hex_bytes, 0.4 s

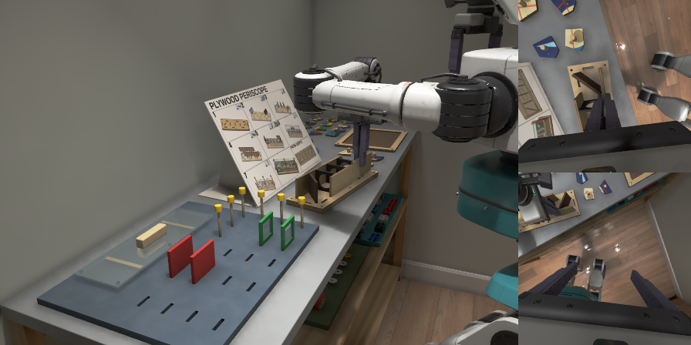R 553 188 1216, 0 100 0, 88 0 48, 128. L 277 414 1238, 0 100 0, 79 0 -61, 5. Base. Camera 483, -1 34 94, 100 2 0

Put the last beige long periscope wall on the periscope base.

80080080080080080000080080385C800800800FFF800800800
